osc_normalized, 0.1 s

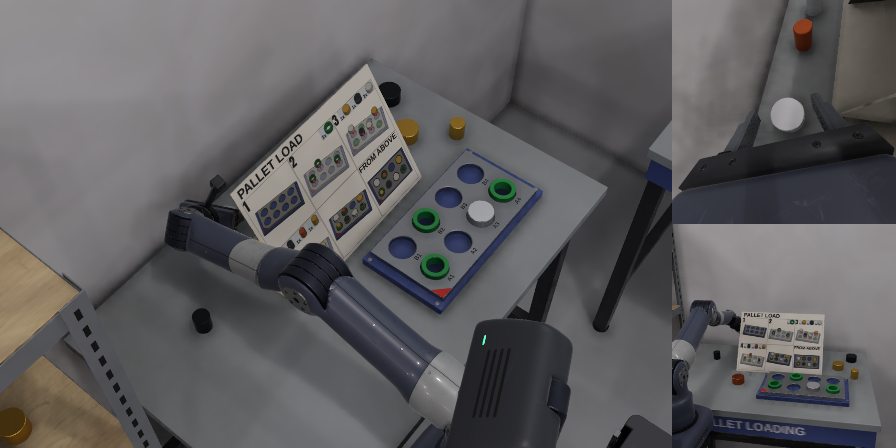R 791 -115 65, 32 -66 -68, -90 -43 -1, 76. Base. Camera -172 582 1616, 40 -43 -81, -77 -64 -4

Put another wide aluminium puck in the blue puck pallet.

[0.001, -0.001, -0.016, 0.000, 0.000, 0.000, -0.38, 0.000, 0.000, 0.000]
